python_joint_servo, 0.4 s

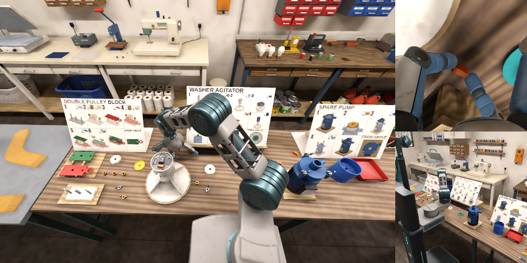R joints 8 -63 45 90 10 46 53, 504 307 32, 8 -9 -99, 99 -8 9, 22, tips 0 -21 157, 112 0 148, 0 21 157, -108 0 150. Torso joints 595. Base. Head 3 49. Camera 18 167 764, 66 3 -75, 5 -100 0
arm.servo_j([0.132, -1.095, 0.777, 1.579, 0.166, 0.807, 0.929])
arm.gripper.move(0.022)
arm.move_thumb(0.000, -0.021, 0.157)
arm.move_index(0.112, 0.000, 0.148)
arm.move_middle(0.000, 0.021, 0.157)
arm.move_ring(-0.108, 0.000, 0.150)
torso.move(0.595)
base.move(0.000, 0.000, 0.000)
head.move(0.052, 0.848)

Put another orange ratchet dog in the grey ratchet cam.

arm.servo_j([-0.016, -1.024, 0.884, 1.375, 0.203, 0.906, 0.917])
arm.gripper.move(0.008)
arm.move_thumb(0.000, -0.016, 0.155)
arm.move_middle(0.000, 0.014, 0.155)
arm.move_ring(-0.107, 0.000, 0.151)
head.move(0.055, 0.848)
